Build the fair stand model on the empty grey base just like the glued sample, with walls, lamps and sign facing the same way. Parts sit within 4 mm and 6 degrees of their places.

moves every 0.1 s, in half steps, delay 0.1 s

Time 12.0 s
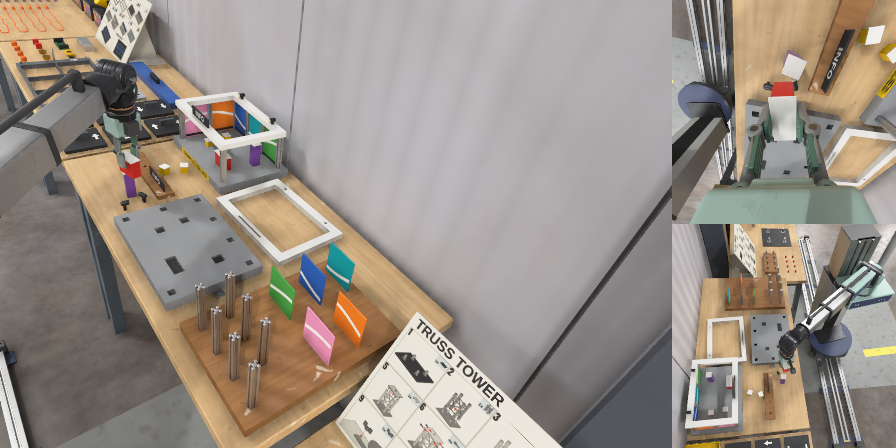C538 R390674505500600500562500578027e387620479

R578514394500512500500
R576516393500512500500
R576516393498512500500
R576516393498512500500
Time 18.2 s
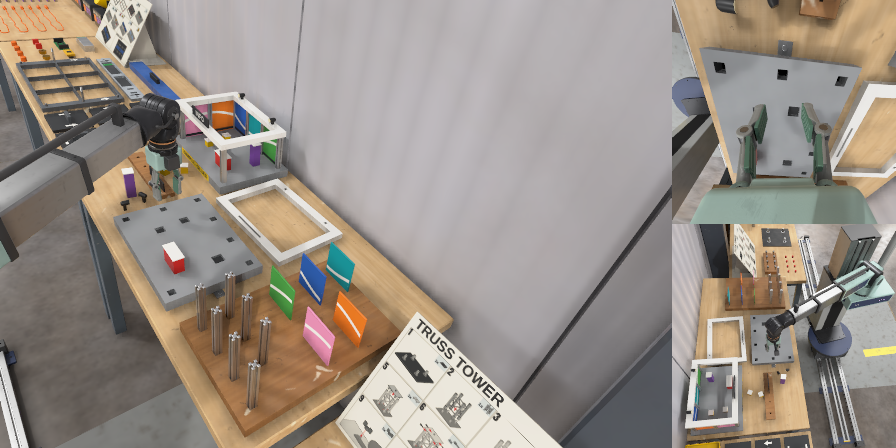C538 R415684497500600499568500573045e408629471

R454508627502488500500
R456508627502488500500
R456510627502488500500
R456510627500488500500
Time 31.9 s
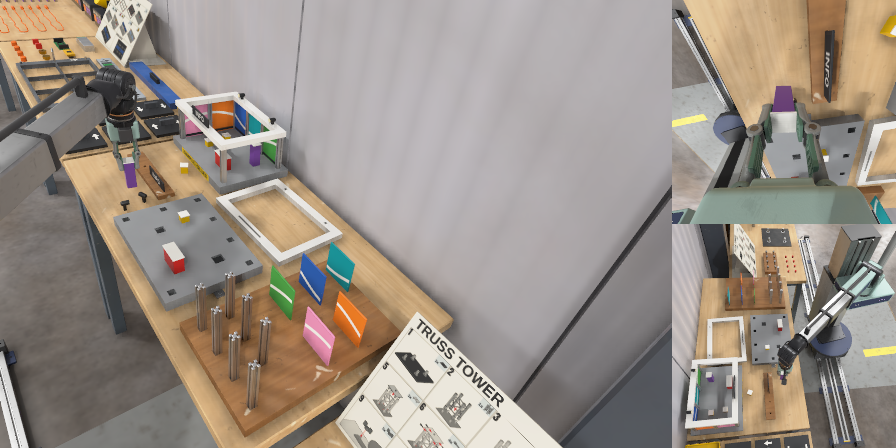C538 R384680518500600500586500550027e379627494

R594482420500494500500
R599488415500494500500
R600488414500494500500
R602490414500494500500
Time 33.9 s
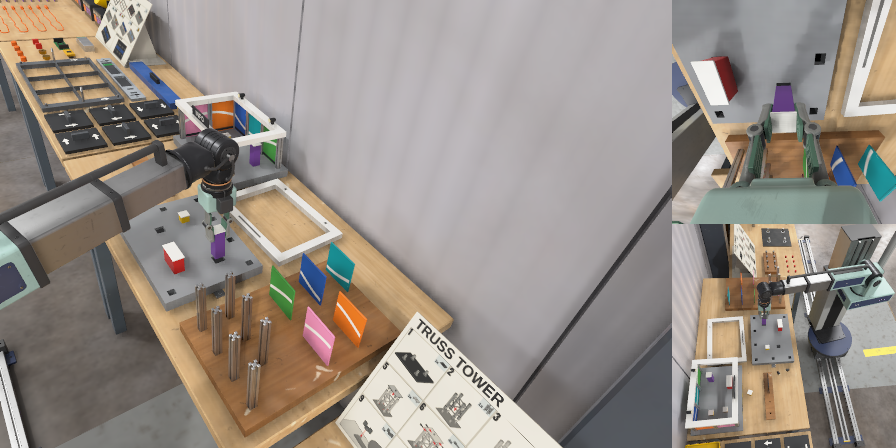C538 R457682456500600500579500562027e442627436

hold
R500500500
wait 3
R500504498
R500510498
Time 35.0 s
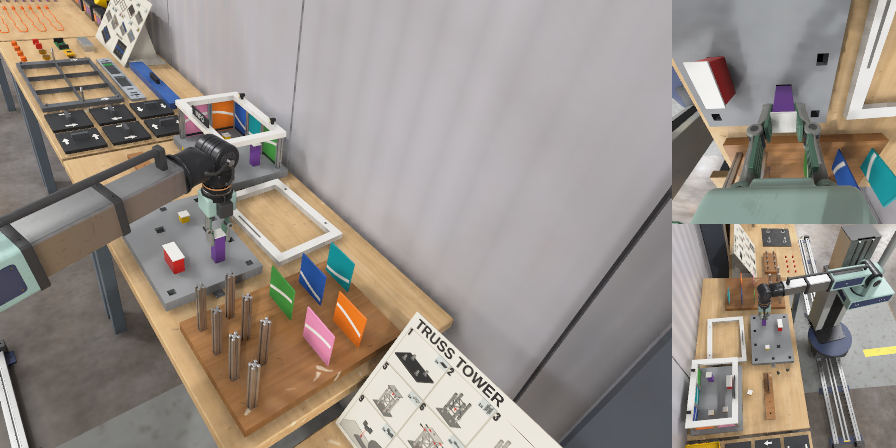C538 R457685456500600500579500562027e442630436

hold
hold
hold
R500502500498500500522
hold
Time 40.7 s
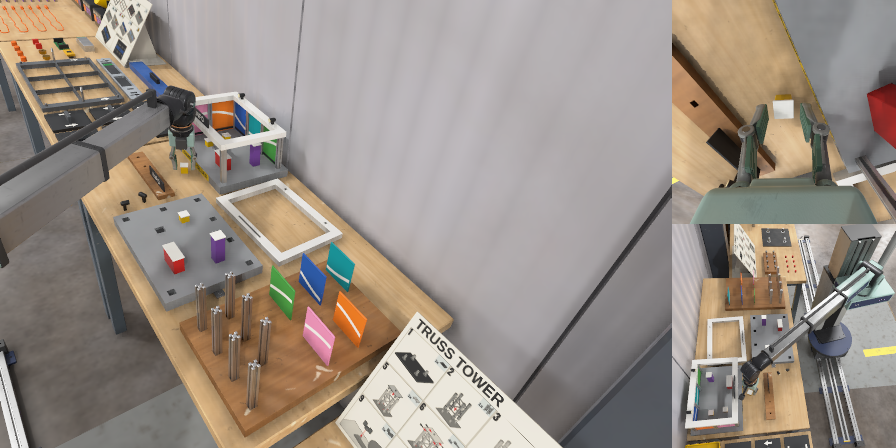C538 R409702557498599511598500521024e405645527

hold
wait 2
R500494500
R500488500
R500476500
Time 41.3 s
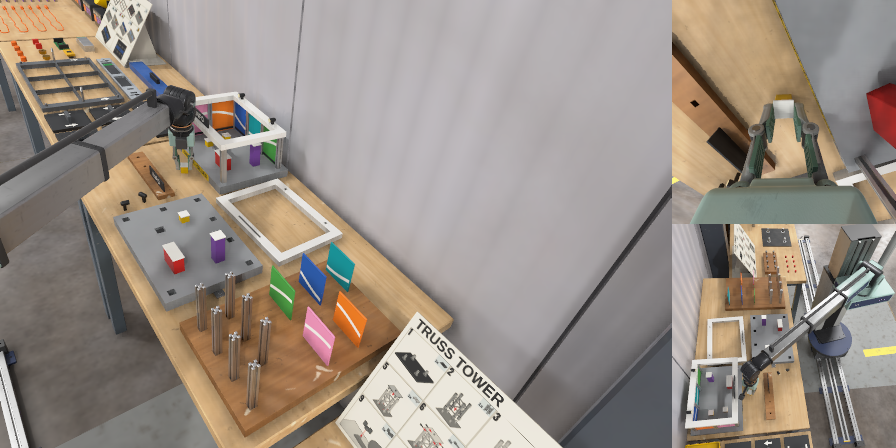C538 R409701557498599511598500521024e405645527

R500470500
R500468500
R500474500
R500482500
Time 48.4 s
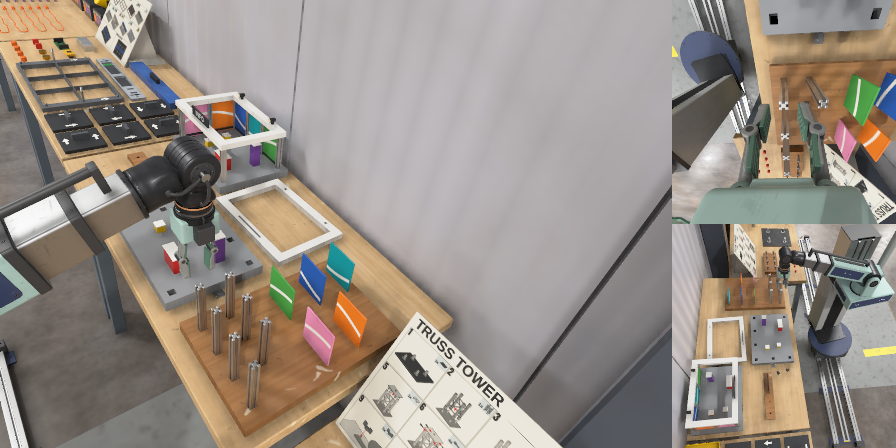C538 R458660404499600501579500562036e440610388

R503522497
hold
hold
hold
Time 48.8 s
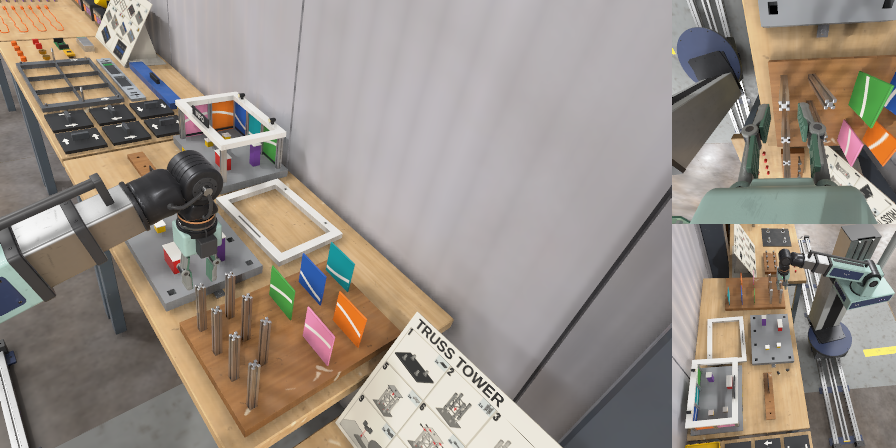C538 R459665403500600500579500562036e441614387

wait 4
R500520500
R500542500
R500562500
R500566500
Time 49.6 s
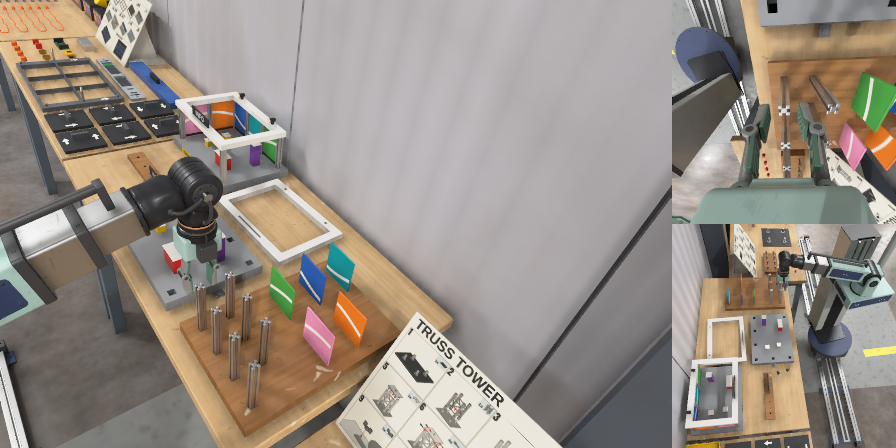C538 R459670403500600500579500562036e441619387

R500552500
R500534500
hold
hold
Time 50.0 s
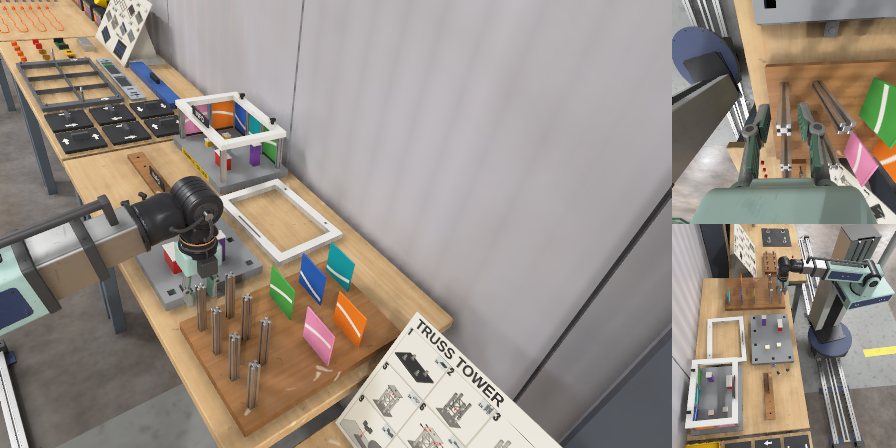C538 R459677403500600500579500562036e440624387

hold
R500500500500500500472
hold
hold
hold
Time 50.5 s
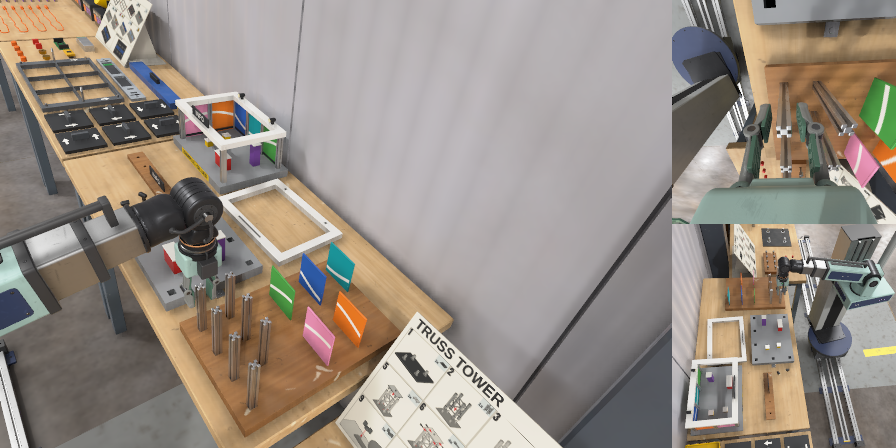C538 R459678403500600500579500562024e440625387

hold
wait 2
R500494500
R500484500
R500470500
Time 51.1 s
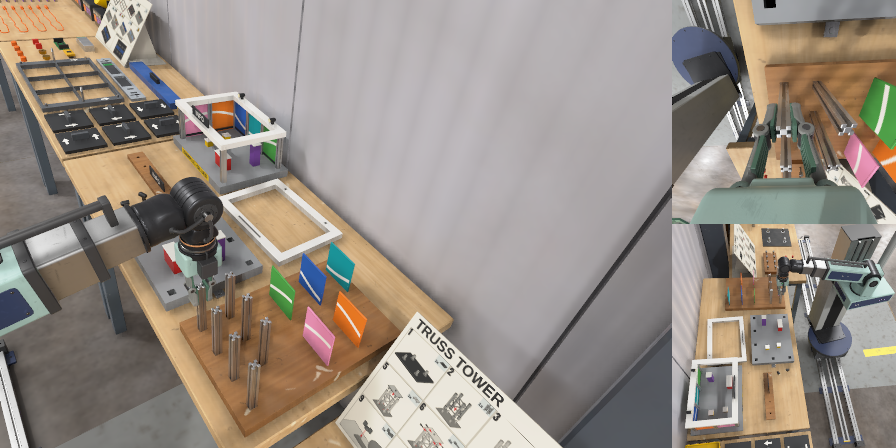C538 R459677403500600500579500562015e440624387

R500460500
R500460500
R500466500
R500478500
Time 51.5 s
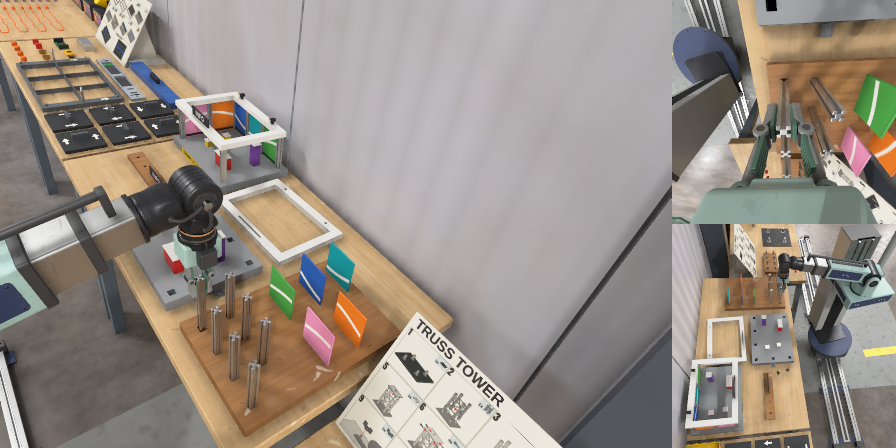C538 R459670403500600500579500562015e440618387

hold
hold
hold
R491488535
R483474570
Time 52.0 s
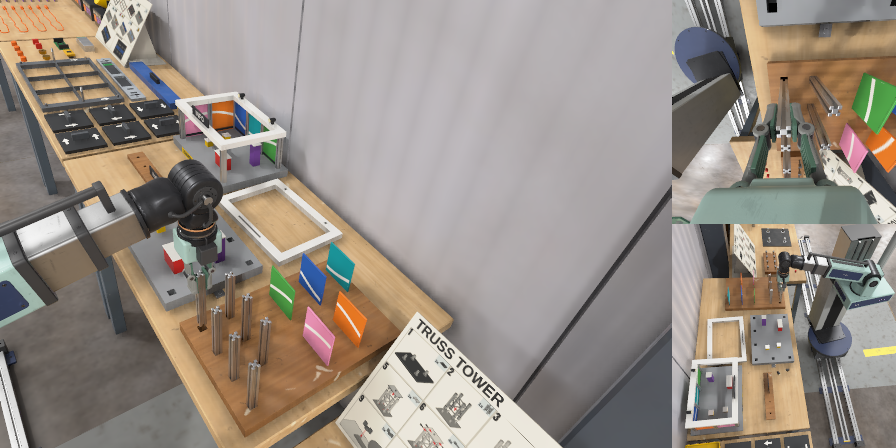C538 R459669403500600500579500562015e440617387

R474460603
R469456616
R467454624
R467454626
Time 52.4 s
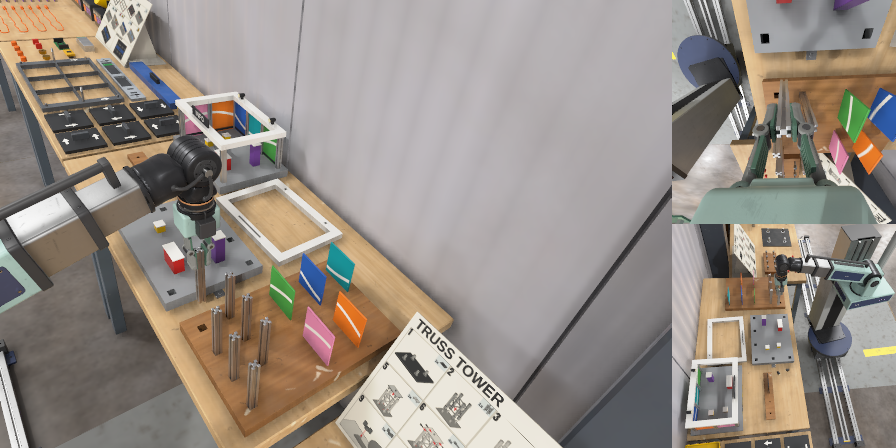C538 R456663417500600500579500562015e438612400

R469454626
R469454626
R467456626
R466460628
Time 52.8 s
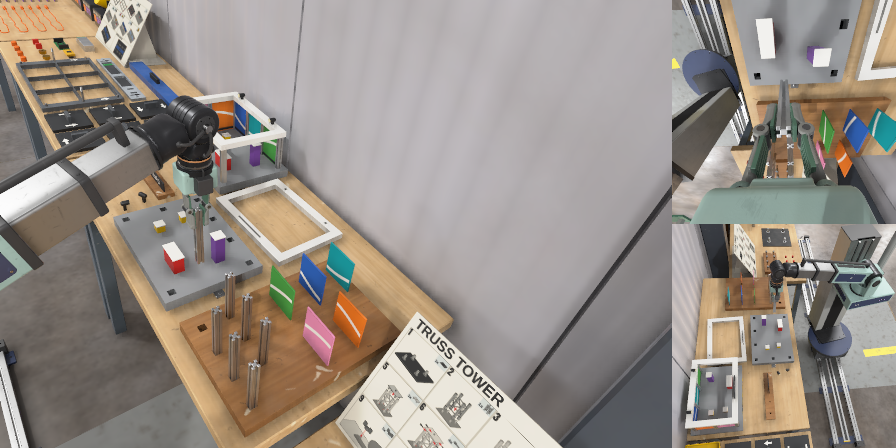C538 R450655439500600500579500562015e435605420

R466474630
R467492632
R468512630
R468524630
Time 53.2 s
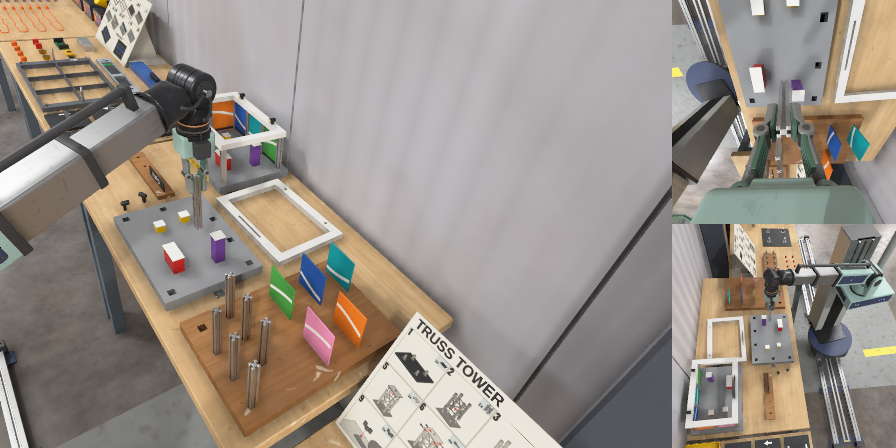C538 R444650461500600500579500562015e431600441

R466528630
R466530630
R466530630
R468530630
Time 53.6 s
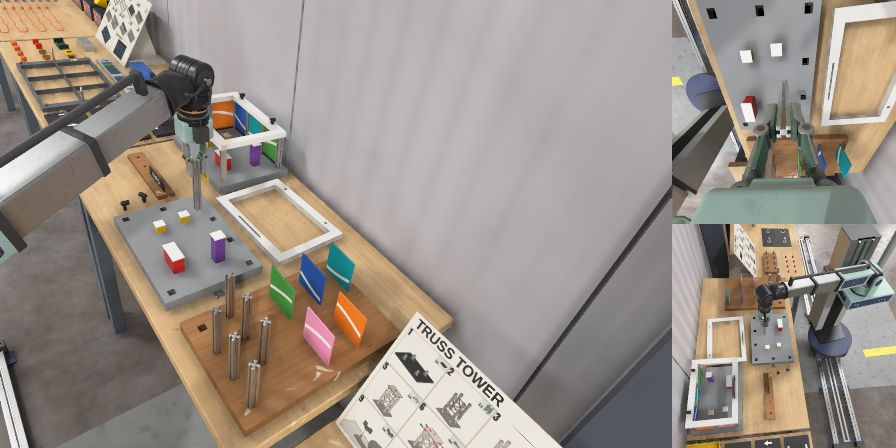C538 R437655487500600500579500562015e426605468

R466534628
R470536620
R474546595
R484554566
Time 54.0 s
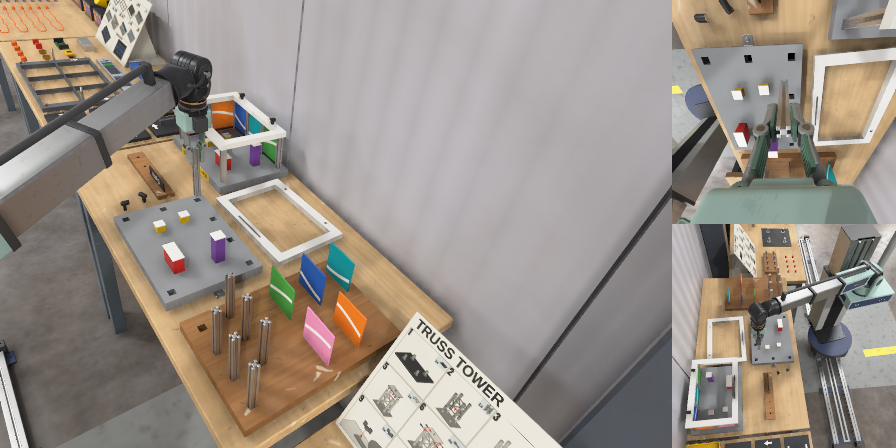C538 R432661506500600500579500562015e423608484

R492548533
R497534514
R500518502
hold
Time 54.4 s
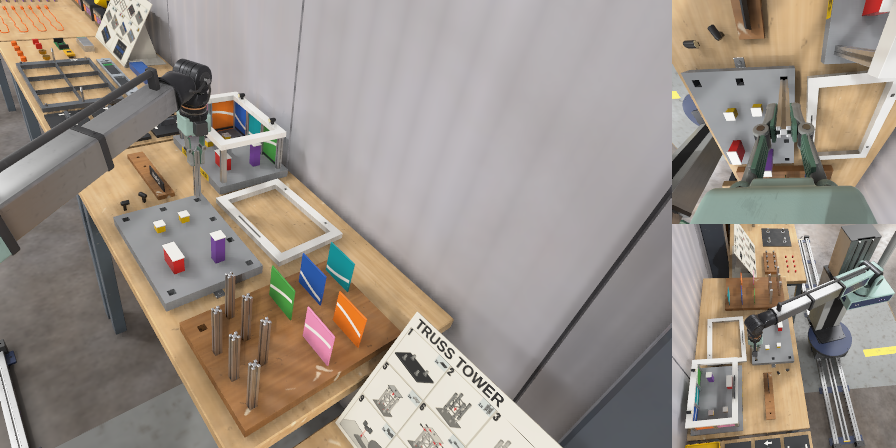C538 R430669515500600500579500562015e421615492

hold
hold
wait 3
R500504500
R500510500
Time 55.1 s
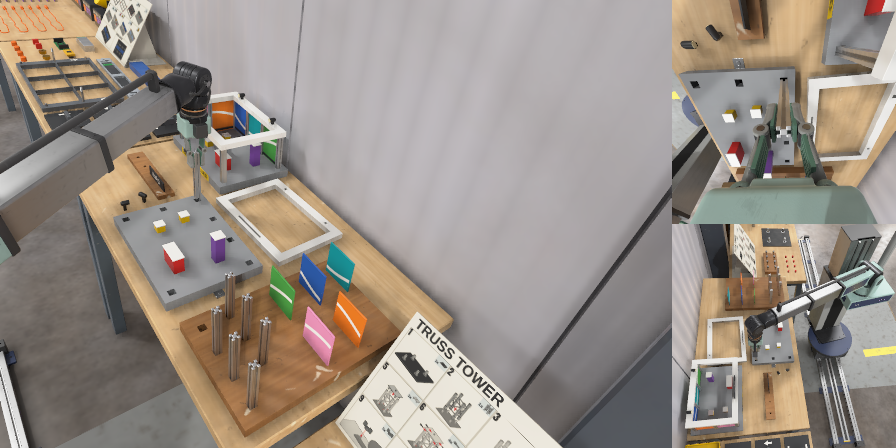C538 R430670515500600500579500562015e421616492

R500516500
R500518500
R500526500
R500532500
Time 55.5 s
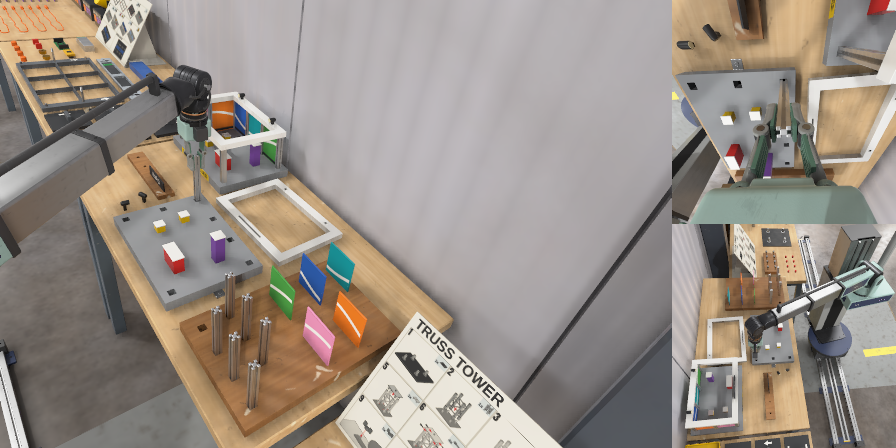C538 R430673515500600500579500562015e421619492

R500534500
R500526500
R500516500
hold
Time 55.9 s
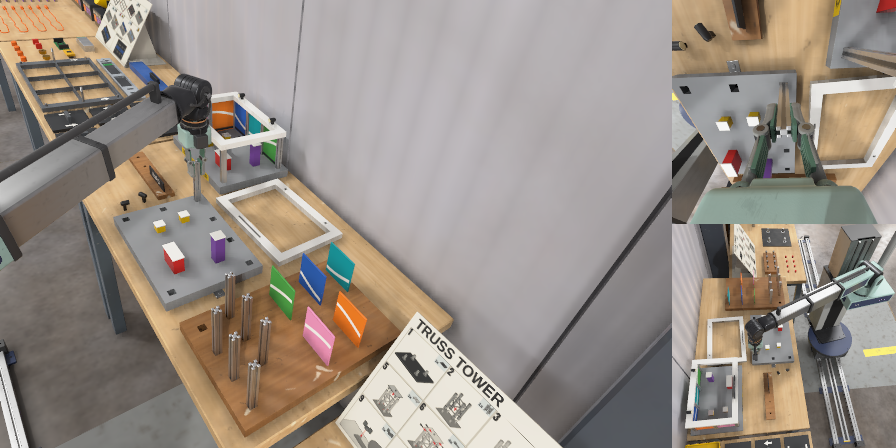C538 R430678515500600500579500562015e421623491

hold
hold
R500502500500500500521
hold
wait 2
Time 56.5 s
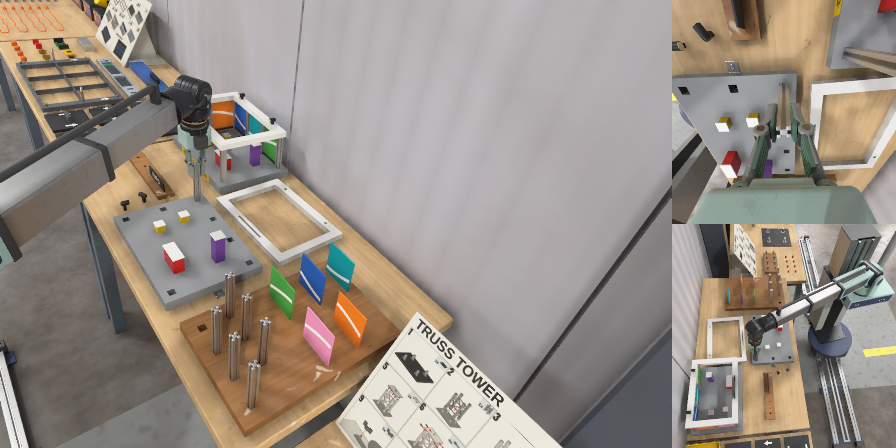C538 R430678515500600500579500562018e421624491

hold
hold
R500480500
R500444500
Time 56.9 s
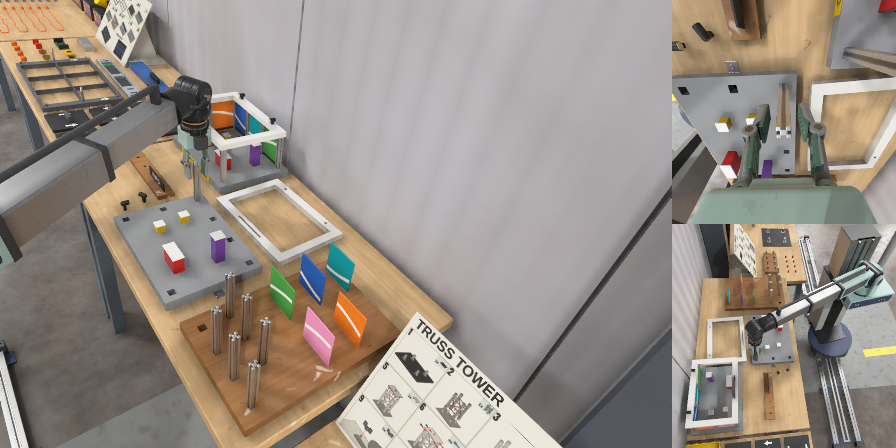C538 R430678515500600500579500562036e421624491

R502416492
R507404481
R517422455
R531448425
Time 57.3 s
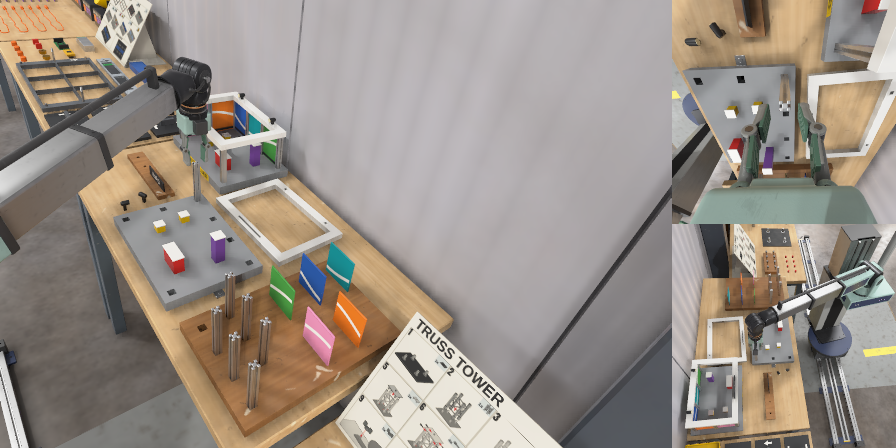C538 R431665513500600500579500562036e422614490

R542474397
R548486382
R550492374
R552494373
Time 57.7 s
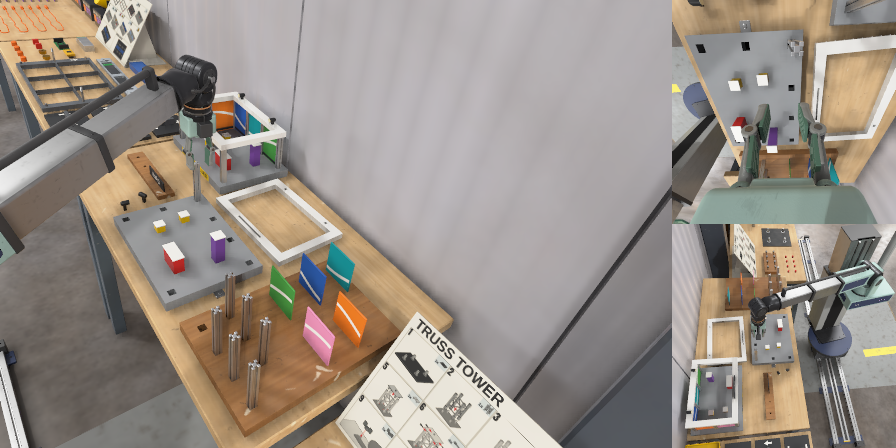C538 R438660496500600501579500562036e427608476

R552496373
R552494375
R550494374
R550494374
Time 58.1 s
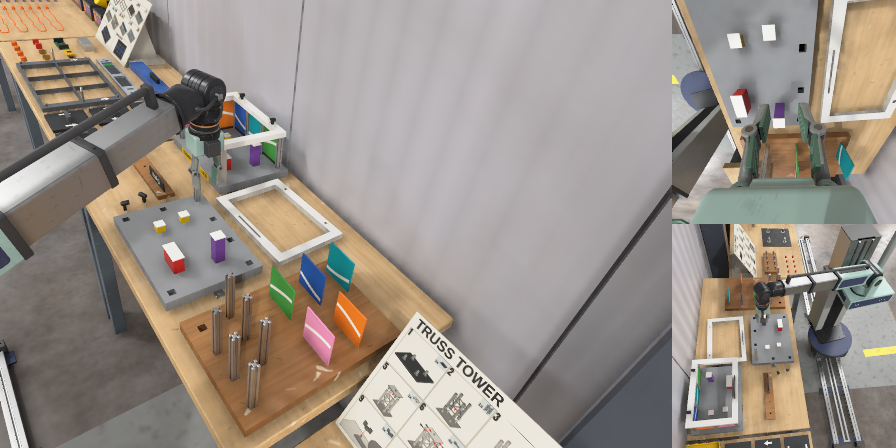C538 R447659474500600501579500562037e434607455

R550496374
R552496375
R552494375
R552494373
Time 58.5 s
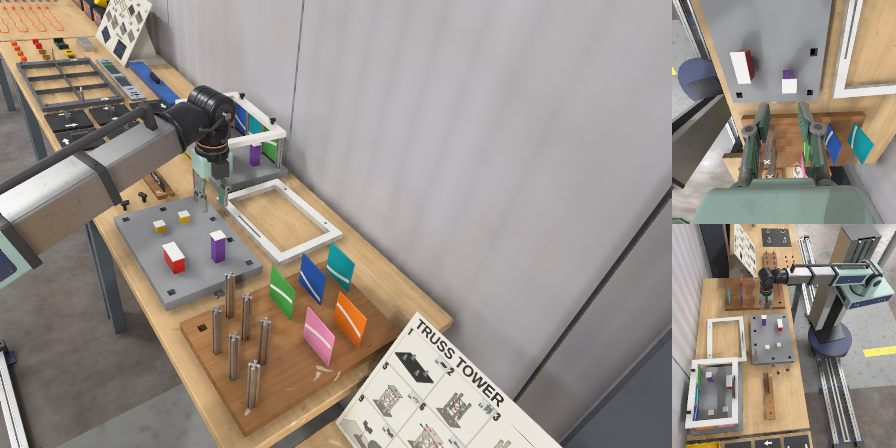C538 R456658452499600501579500562036e441607435

R550494372
R550494374
R549498378
R547502384
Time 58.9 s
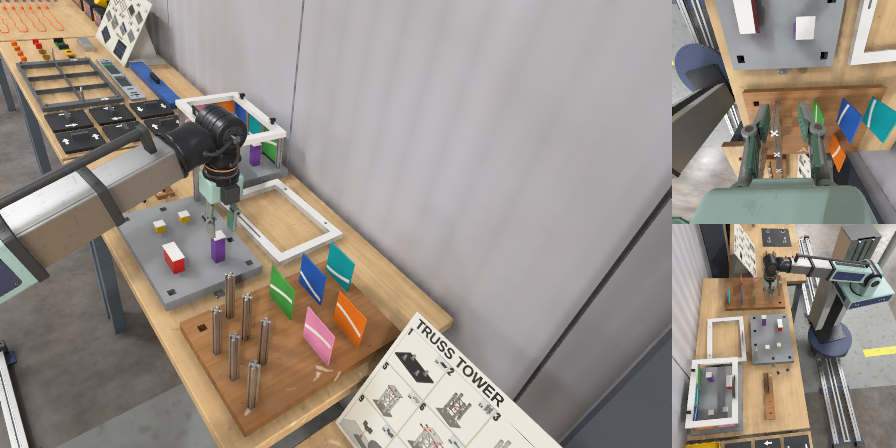C538 R465657430499600501579500562036e447606415

R541516403
R530536431
R516546461
R506540483
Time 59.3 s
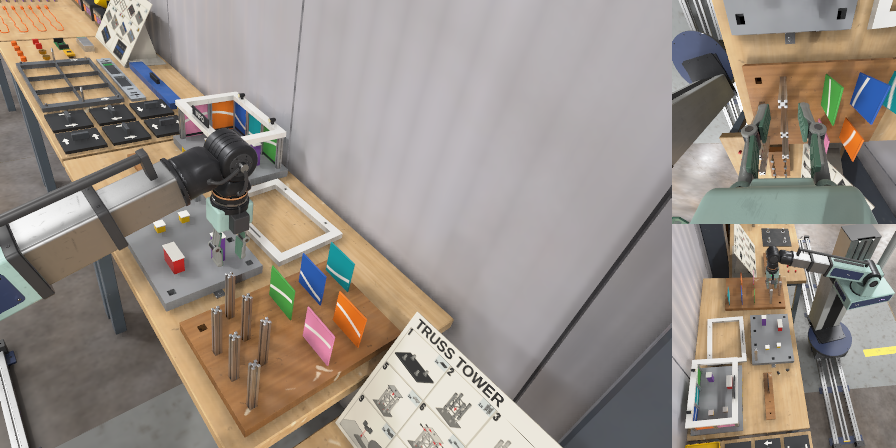C538 R471660414499600501579500562037e453608399

R501524494
hold
hold
hold
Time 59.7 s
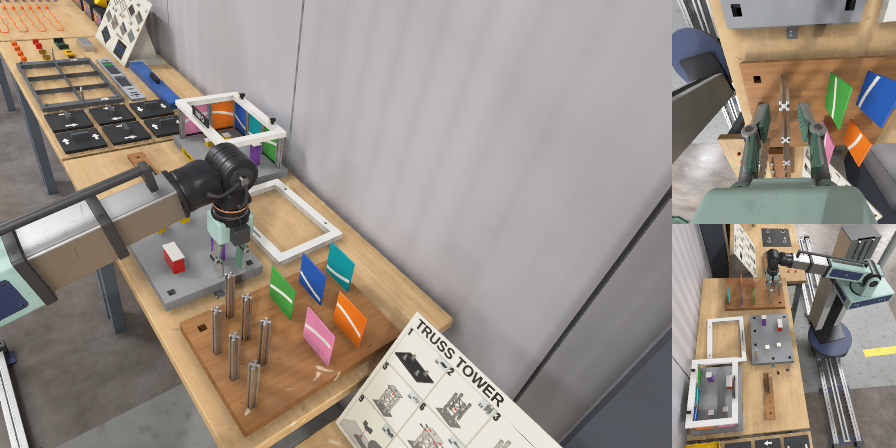C538 R472664413500600500579500562037e453613397

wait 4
R500522500
R502542500500498500500
R502562500
R500566500
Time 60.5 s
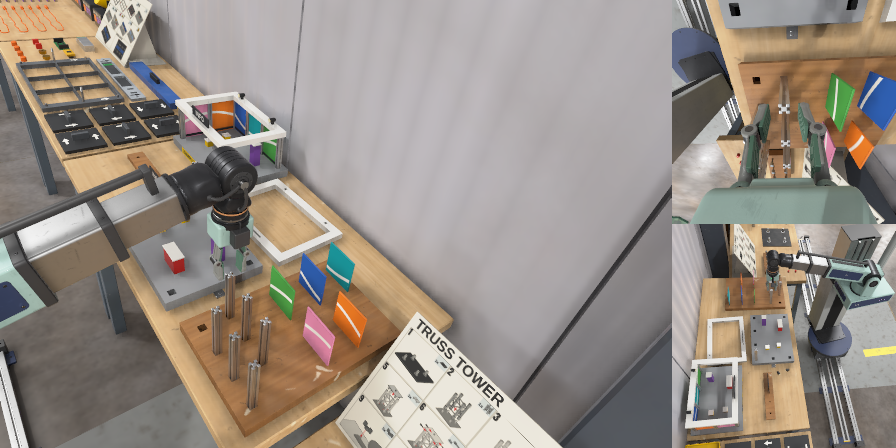C538 R472669413500600500578500562036e453618397

R500554498
R500534500
R500516500
hold
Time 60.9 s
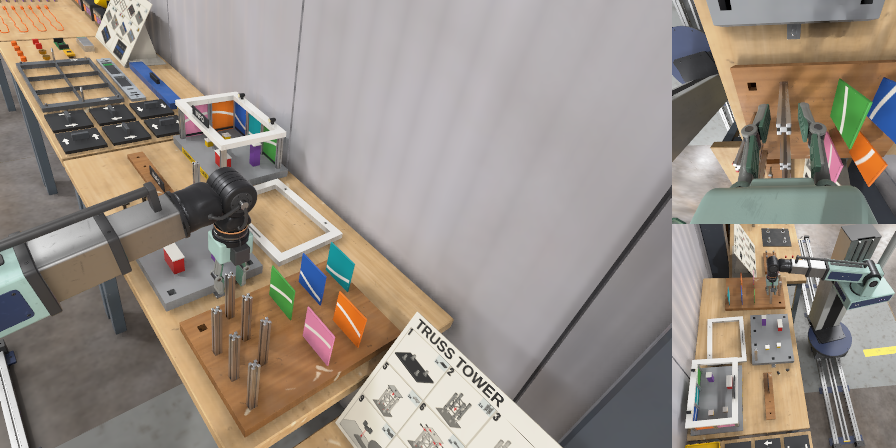C538 R472677413500600500578500562037e453624397

hold
R500500500500500500472
hold
hold
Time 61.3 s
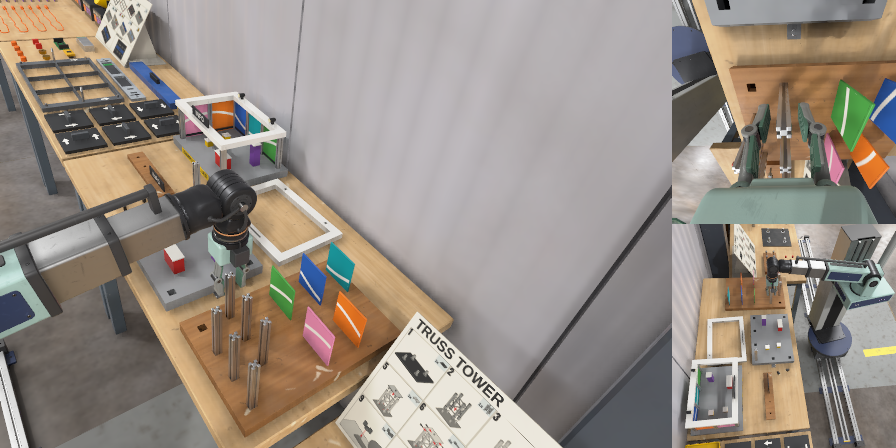C538 R472678413500600500578500562037e453624397

hold
hold
hold
R500498500
R500492500
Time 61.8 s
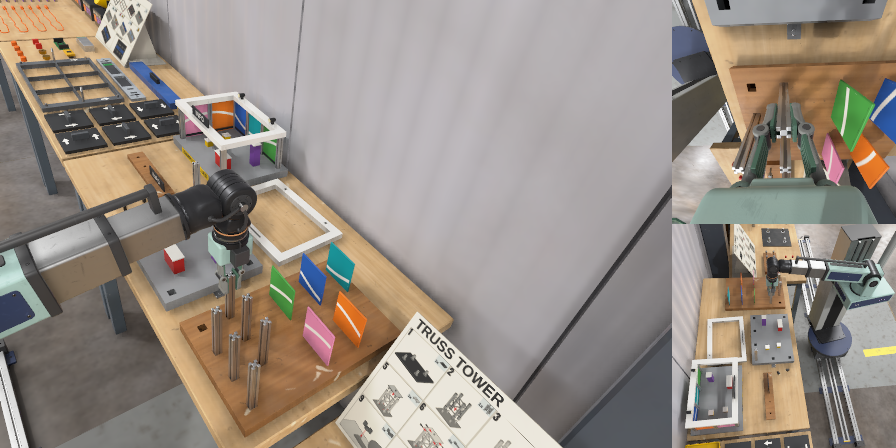C538 R472678413500600500578500562015e453624397

R500484500
R500470500
R500462500
R500460500
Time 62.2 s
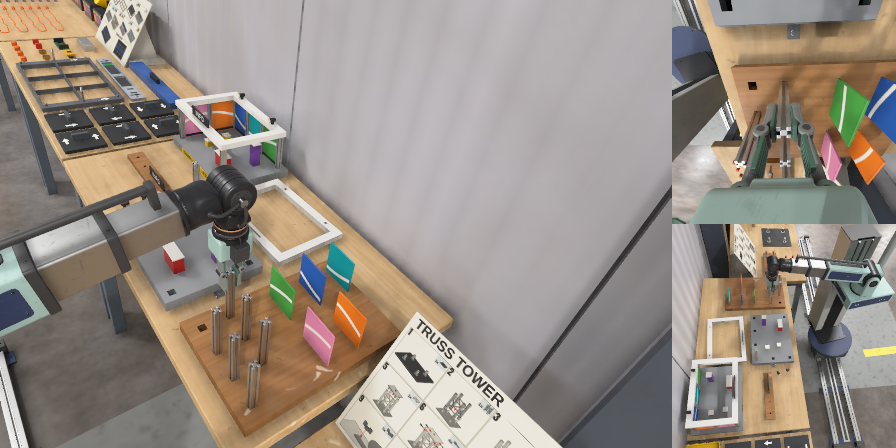C538 R472675413500600500578500562015e453622397

R500466500
R500478500
hold
hold
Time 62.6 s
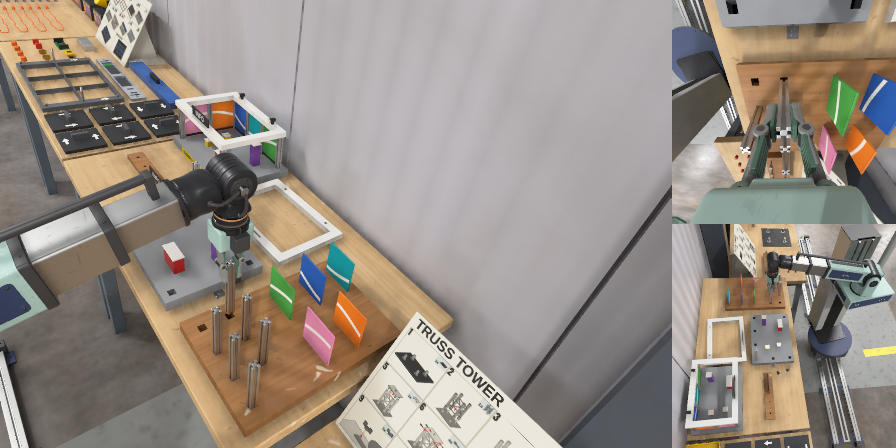C538 R472669413500600500578500562015e453617397

hold
R478496530
R458494560
R436490591
R427490603
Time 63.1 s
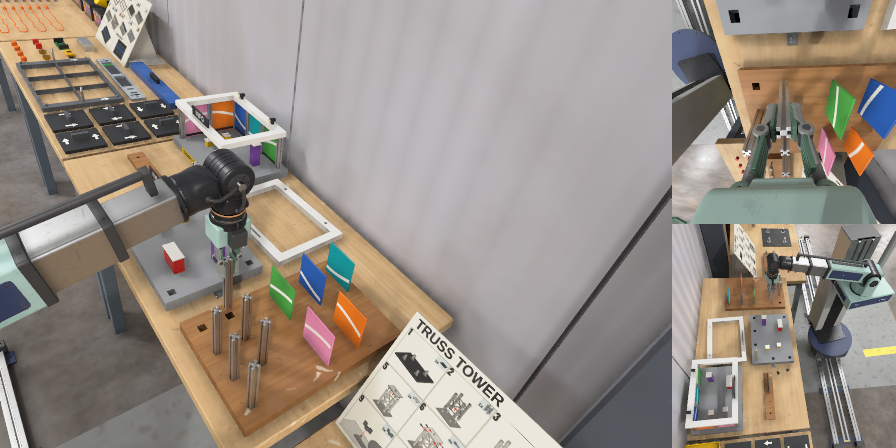C538 R469669417500600500578500562015e451617401

R423490609
R421490610
R421490610
R421488610
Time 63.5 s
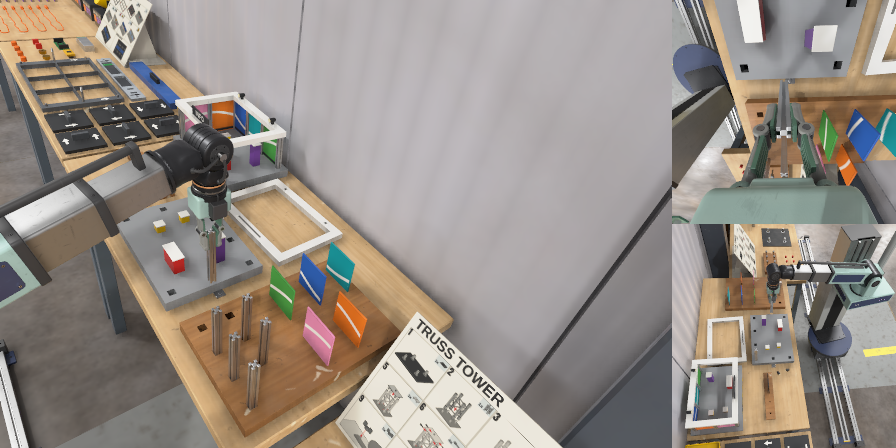C538 R455667437500600500578500562015e437615421

R421488610
R421490610
R421490610
R421490610
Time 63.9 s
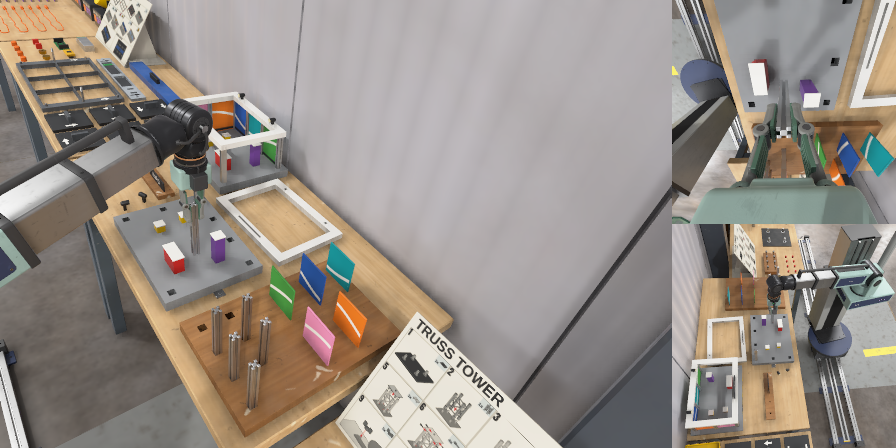C538 R442665454500600500578500562015e429613434

R423490611
R423490613
R421492612
R421494610
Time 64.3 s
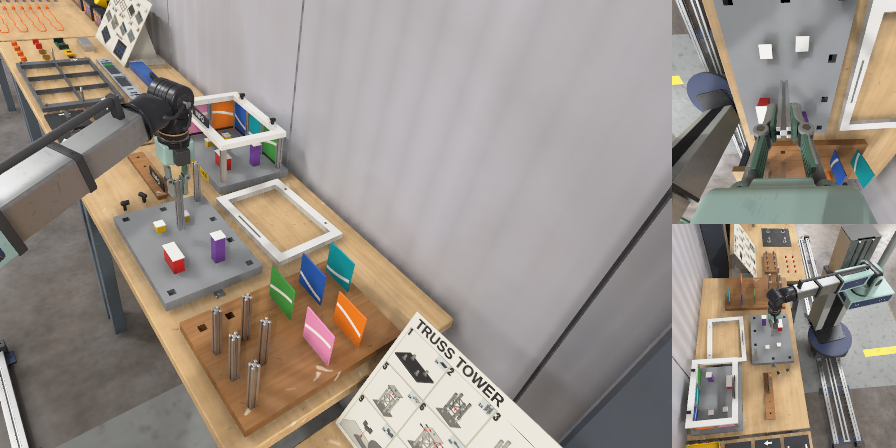C538 R429664473500600500578500562015e418612451

R424498607500502500500
R430504600
R443522579
R462538554
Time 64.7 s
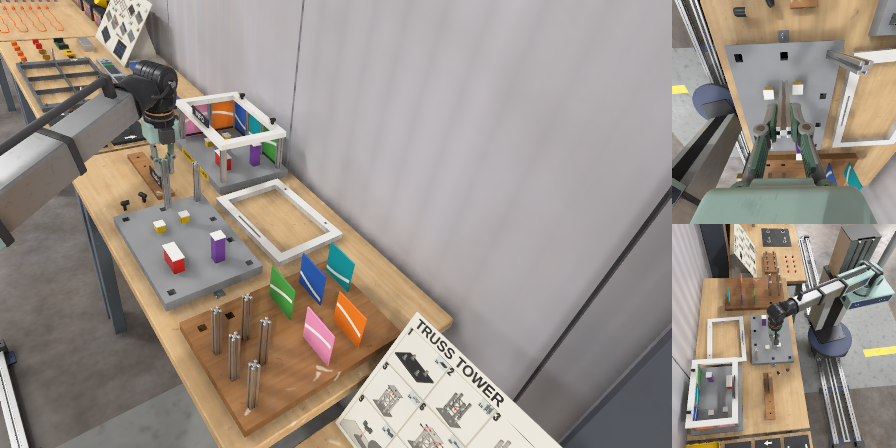C538 R415663492500600500579500562015e407611469

R479540528
R493530511
R497516503
hold
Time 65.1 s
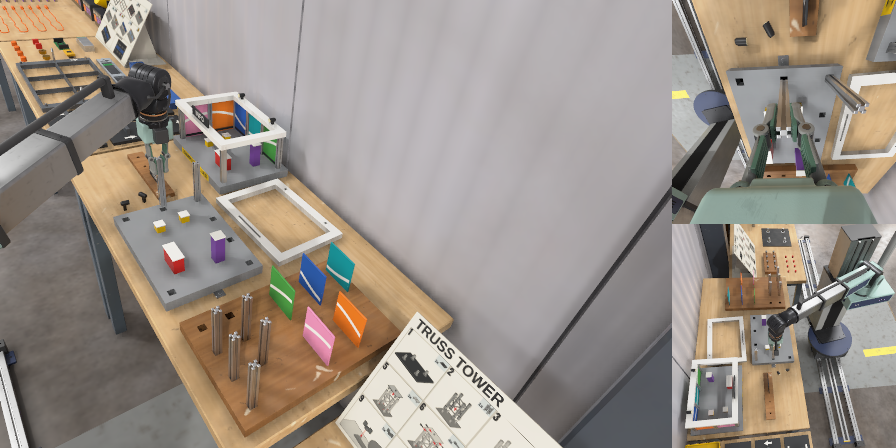C538 R410669499500600500579500562015e403616476

hold
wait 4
R500506498
R500510498
R500516498
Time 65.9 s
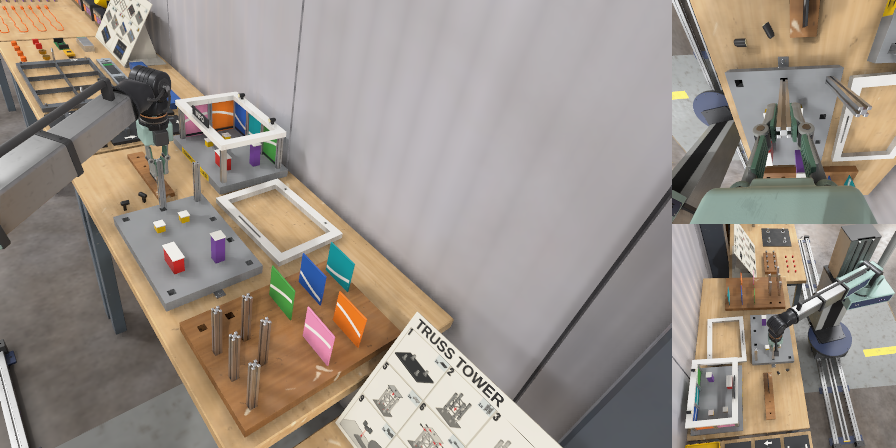C538 R410671499500600500579500562015e403618476

R500518500
R500526500
R500532500
R500534500
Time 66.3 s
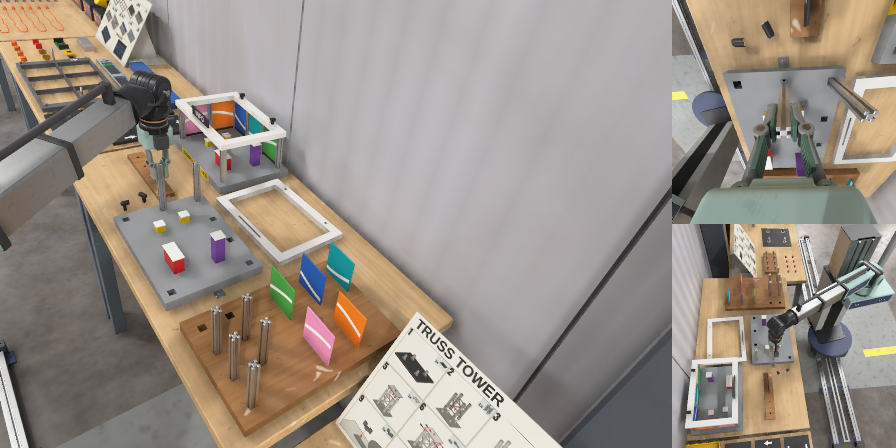C538 R410674499500600500579500562015e403621476

R500526500
R500516500
R500506500
hold
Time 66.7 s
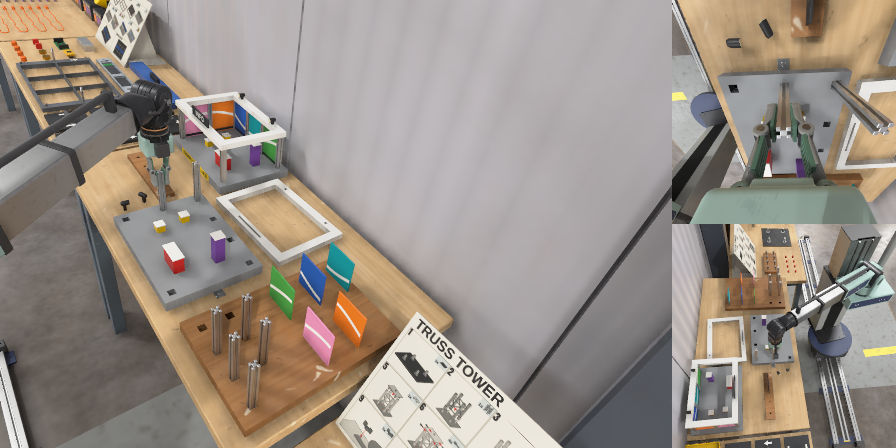C538 R410678499500600500579500562015e403624476

hold
R500502500500500500521
hold
hold
hold
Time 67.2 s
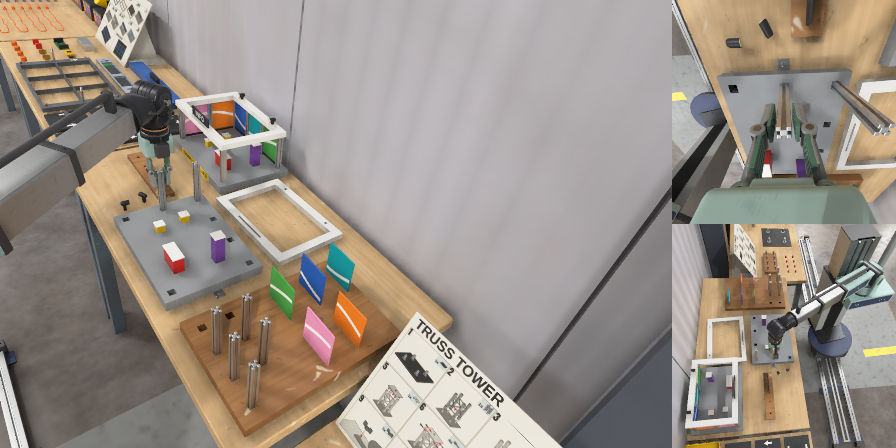C538 R410679499500600500579500562031e403624476

R500480500
R500444500
R504414493
R511404482
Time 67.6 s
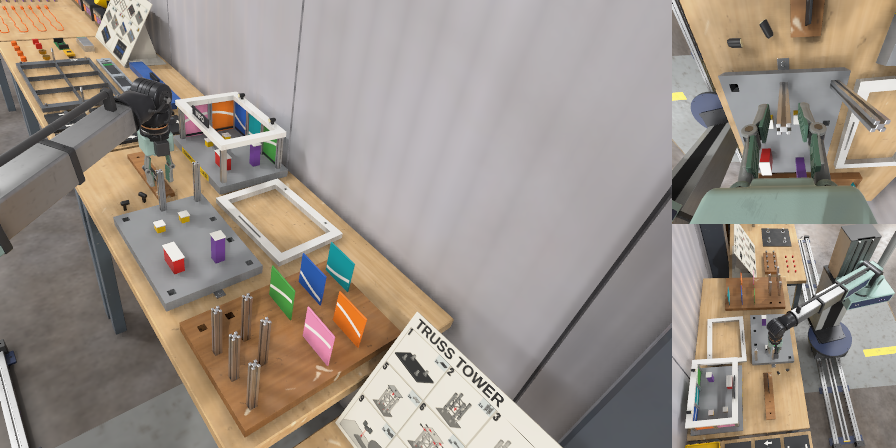C538 R410675499500600500579500562037e403621476

R523420456
R541448426
R554472398
R562488384
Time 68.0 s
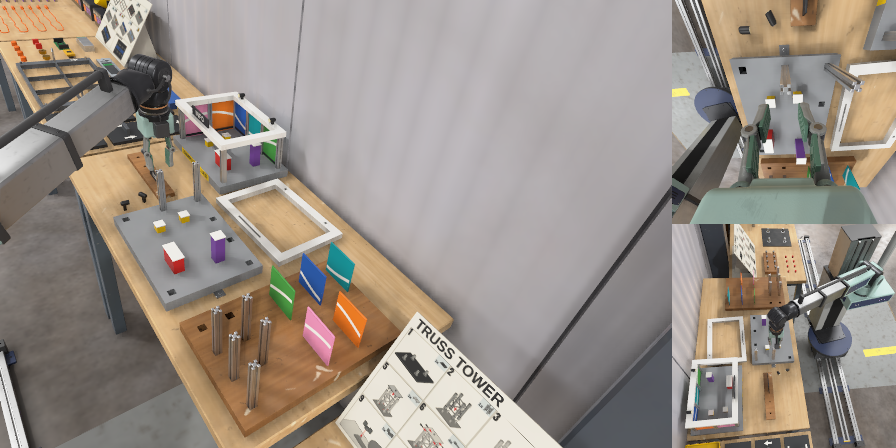C538 R415661491500600500579500562037e408608465

R563494378
R565496378
R565496378
R565496378
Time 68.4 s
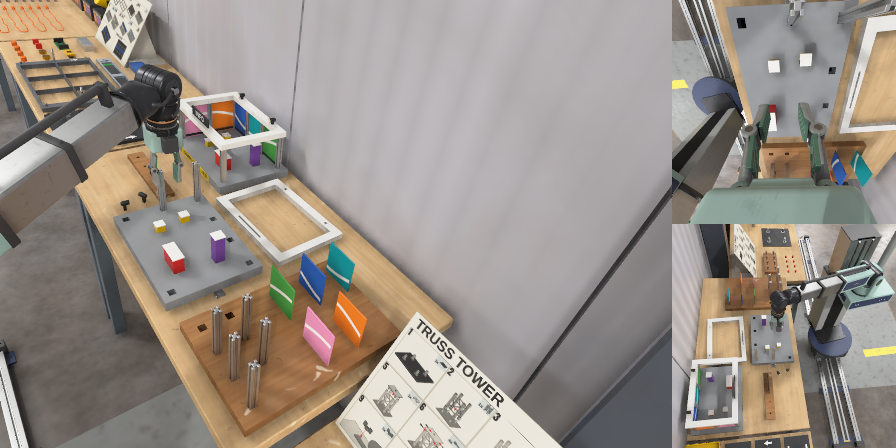C538 R425659472500600500579500562037e415608450

R565496378
R565494378
R565494378
R566496376
